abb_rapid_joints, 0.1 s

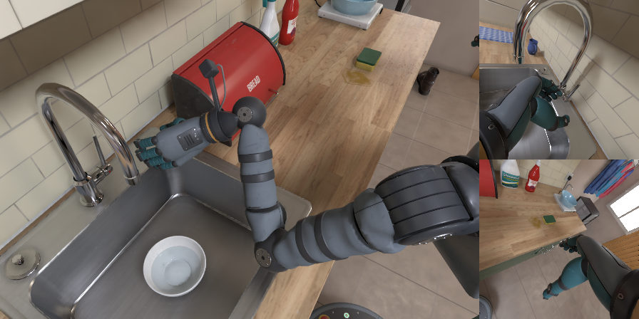R joints 122 66 -83 125 -93 99 -113, 384 -219 1192, 0 1 -100, 98 -18 -1, 96, tips 15 -12 123, 21 106 124, 4 106 125, -13 107 122, -28 104 102. L joints 15 32 18 117 -26 -101 111, 405 525 1082, 69 46 -56, 57 -82 2, 46, tips 15 -17 124, 21 -78 126, 4 -78 125, -12 -78 122, -28 -80 109. Torso joints 777. Camera -115 477 1582, 63 -17 -76, -24 -97 2
T_ROB_R: MoveAbsJ [122.2,66.4,-83.0,125.3,-92.6,98.5,-113.2], vmax, fine, tool0;
T_ROB_R: g_MoveTo 96.0;
T_ROB_R: Set_thumb [14.9,-12.0,123.1];
T_ROB_R: Set_index [21.1,105.6,124.2];
T_ROB_R: Set_middle [3.9,106.3,125.3];
T_ROB_R: Set_ring [-12.5,106.7,121.6];
T_ROB_R: Set_little [-28.2,104.3,102.2];
T_ROB_L: MoveAbsJ [15.1,31.7,18.4,117.3,-25.8,-101.5,111.1], vmax, fine, tool0;
T_ROB_L: g_MoveTo 46.2;
T_ROB_L: Set_thumb [14.7,-16.5,124.3];
T_ROB_L: Set_index [20.8,-77.6,125.7];
T_ROB_L: Set_middle [3.8,-77.9,125.4];
T_ROB_L: Set_ring [-12.3,-78.3,121.8];
T_ROB_L: Set_little [-27.5,-80.1,108.9];
Set_torso [777.3];

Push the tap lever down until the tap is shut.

T_ROB_R: MoveAbsJ [122.3,66.4,-82.9,125.2,-92.5,98.5,-113.3], vmax, fine, tool0;
T_ROB_L: MoveAbsJ [15.2,30.9,17.9,121.2,-24.4,-104.0,108.8], vmax, fine, tool0;
T_ROB_L: g_MoveTo 52.8;
T_ROB_L: Set_thumb [14.7,-13.3,124.3];
T_ROB_L: Set_index [20.8,-80.8,125.7];
T_ROB_L: Set_middle [3.8,-79.9,125.4];
T_ROB_L: Set_ring [-12.3,-80.3,121.8];
T_ROB_L: Set_little [-27.0,-82.9,108.9];
